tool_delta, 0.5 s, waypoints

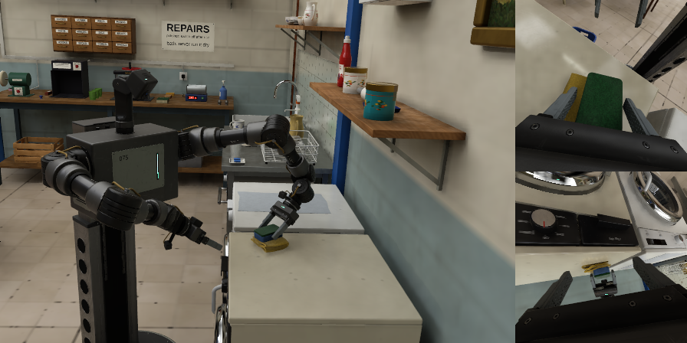R -138 747 1589, 66 59 47, -58 0 81, 110. L 74 757 1710, -62 68 -38, -53 0 85, 84. Camera 806, 1 29 96, 100 -4 0

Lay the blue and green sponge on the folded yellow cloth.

R500500500500500500501 L538500430505489495522
